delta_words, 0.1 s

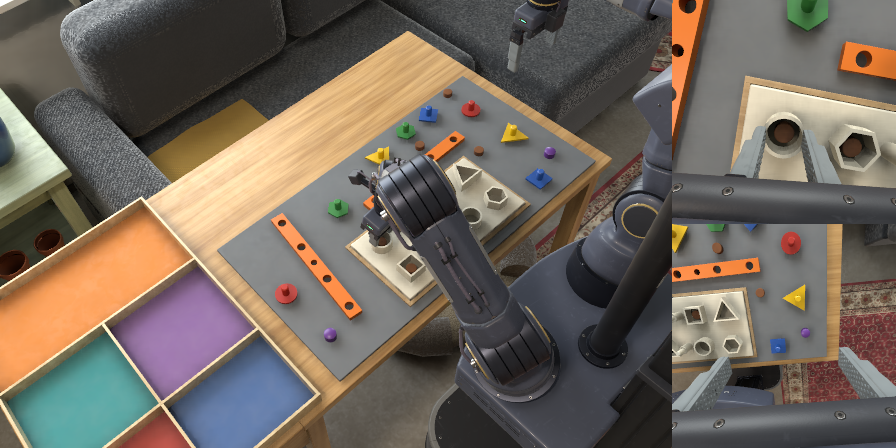R 341 915 1082, 0 100 0, 76 0 65, 110. L 13 1168 814, -15 98 14, 68 0 73, 36. Base. Camera 1233, -6 81 59, 100 7 0

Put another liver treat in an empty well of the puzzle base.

R left 7 down 19 close 40 L left 4 up 19 near 2 tipaway 0
